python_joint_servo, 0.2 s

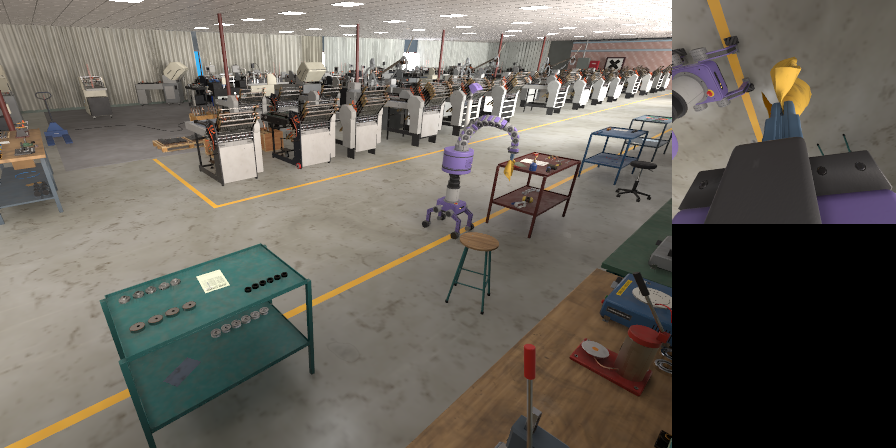R joints -41 13 26 17 -40 22 -68, 582 112 230, 0 2 -100, 100 -1 0, 2. Torso joints 154. Base. Camera 2196 -3838 1256, -68 59 -43, 65 76 0
arm.servo_j([-0.724, 0.234, 0.449, 0.292, -0.702, 0.382, -1.188])
arm.gripper.move(0.002)
torso.move(0.154)
base.move(0.000, 0.000, 0.000)

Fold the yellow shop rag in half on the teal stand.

arm.servo_j([-0.730, 0.236, 0.445, 0.291, -0.699, 0.382, -1.181])
arm.gripper.move(0.000)
base.move(0.002, 0.037, 0.023)
